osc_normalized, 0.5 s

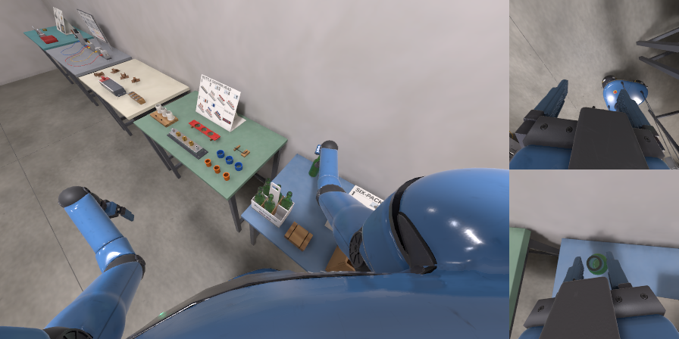R 645 -608 217, 46 -39 -80, -65 -76 0, 44. L 521 480 253, 0 0 -100, 0 -100 0, 94. Base. Head -16 54. Camera 102 -21 988, 57 -17 -80, -28 -96 0

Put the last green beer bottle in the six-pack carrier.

[0.001, -0.001, -0.005, 0.001, 0.003, 0.000, 1.00, 0.000, 0.000, 0.000, 0.000, 0.000, 0.000, -1.00, 0.000, 0.000, 0.000, 0.000, 0.000]
